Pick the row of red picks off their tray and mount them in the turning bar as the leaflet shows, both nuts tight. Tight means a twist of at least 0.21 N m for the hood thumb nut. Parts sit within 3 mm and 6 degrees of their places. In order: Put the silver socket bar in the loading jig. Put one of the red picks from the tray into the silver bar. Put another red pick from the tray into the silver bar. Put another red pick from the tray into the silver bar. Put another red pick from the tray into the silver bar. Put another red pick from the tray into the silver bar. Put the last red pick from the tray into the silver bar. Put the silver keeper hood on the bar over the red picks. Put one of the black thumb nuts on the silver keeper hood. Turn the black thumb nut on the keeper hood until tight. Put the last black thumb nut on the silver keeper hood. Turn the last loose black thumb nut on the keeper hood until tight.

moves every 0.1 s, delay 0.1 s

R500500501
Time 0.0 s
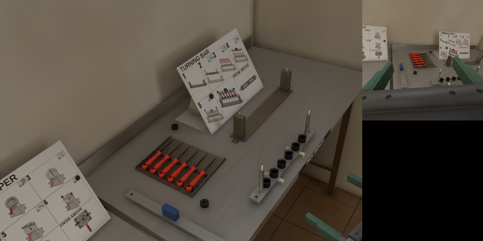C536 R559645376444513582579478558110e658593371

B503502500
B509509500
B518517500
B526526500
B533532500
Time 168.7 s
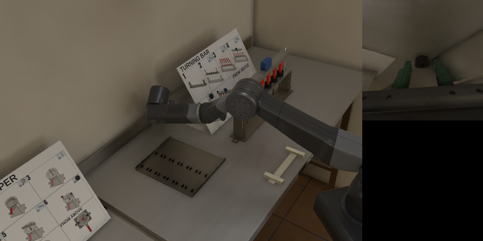C536 R459737577494581558400499491036e535665494

hold
hold
R503499500499500499500
R504489498499499499490
R508478490498498499500
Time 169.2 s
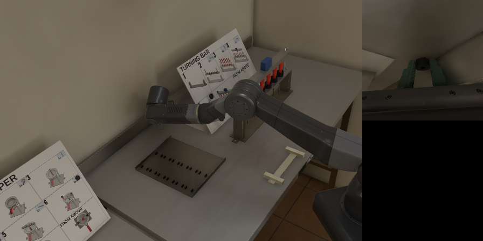C536 R459738578495582557400500491026e535666495

R512470480497496498500
R513472477496495497500
R511479482496496498500
R508488489498497499500
R504495495
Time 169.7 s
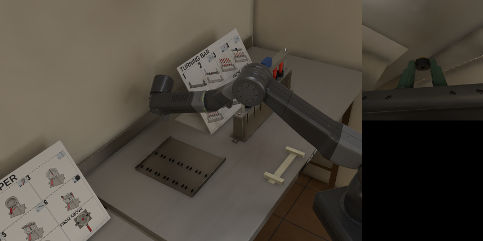C536 R464726570494585552401503484026e540650491

hold
hold
hold
R510487489498497498500
R520476478496495497500
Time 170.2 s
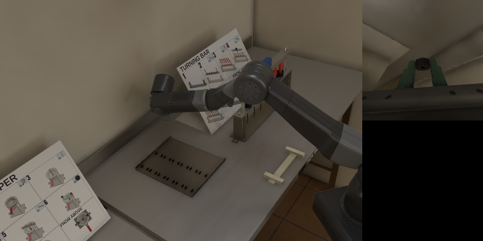C536 R465726569494586551402504482026e541648490

R526468472496493497500
R529468471495492497500
R532467472495492497500
R535468474495493497500
R537469478495492497500
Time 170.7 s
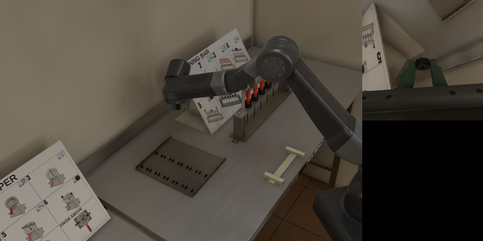C536 R481709554492590543406507468026e555626482

R539469483495491498500
R542469489495491498500
R543469493495491498500
R544470498495490499500
R545471503495490500500
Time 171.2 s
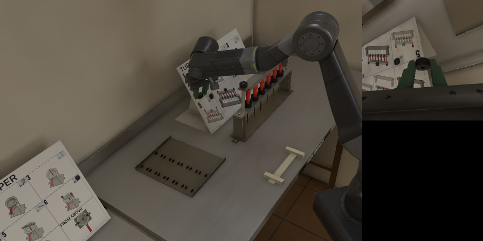C536 R503692548488593534413506451026e577608476

R546473508495489500500
R545476512496488500500
R543478517497488501500
R542481521497487501500
R541483525498486501500
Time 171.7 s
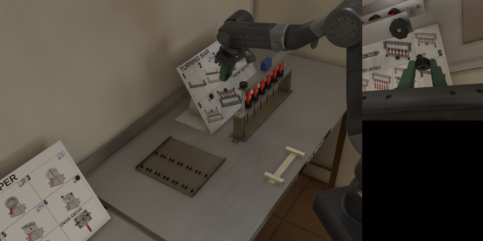C536 R527679555480595523426501433026e596600474

R540485528499486502500
R539489530499486503500
R538492532499486504500
R537495534500485504500
R537496534501485504500
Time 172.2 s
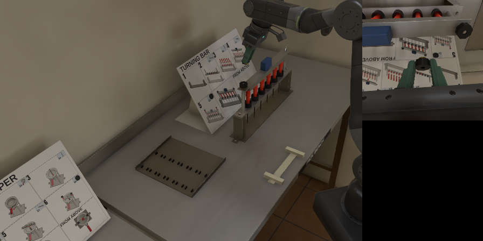C536 R548673572470594513447495415026e604599481

R537499534501486505500
R537500535501486506500
R537502535502486506500
R536503534503486506500
R536505532503485507500
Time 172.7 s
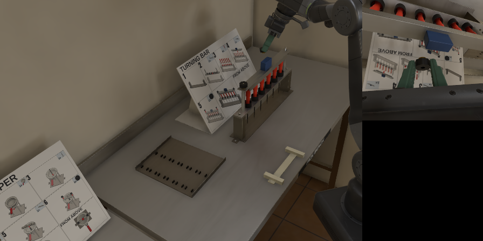C536 R568673592458590505474493404026e609605496

R536507532503485507500
R537508532504486507500
R536507531505486507500
R530506525504488506500
R523505518503491505500
